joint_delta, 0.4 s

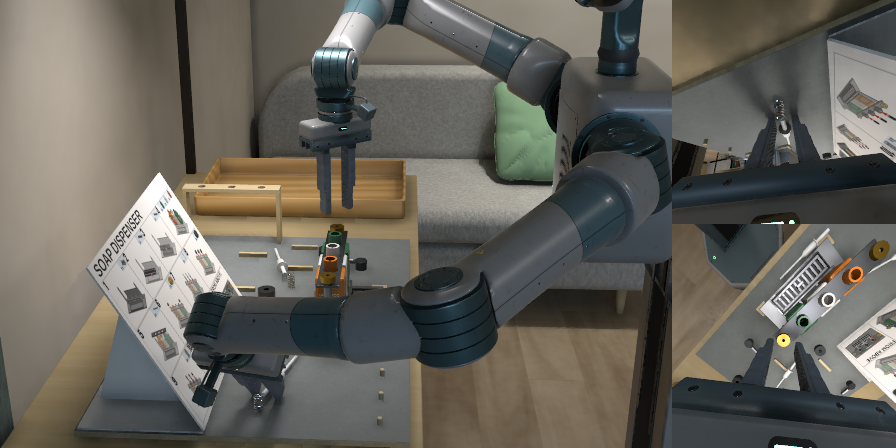R joints 116 30 -112 115 -72 74 131, 522 -113 1033, -1 0 -100, 80 60 0, 37. L joints 76 54 -91 81 -55 71 -89, 608 278 868, -16 -63 -76, 97 -25 0, 27. Torso joints 702. Base. Camera 406 1586 1661, 6 -93 -37, -100 -7 -1

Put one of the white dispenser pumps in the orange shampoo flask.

R500500500500501500500500 L500501500500501501499473 B500500500
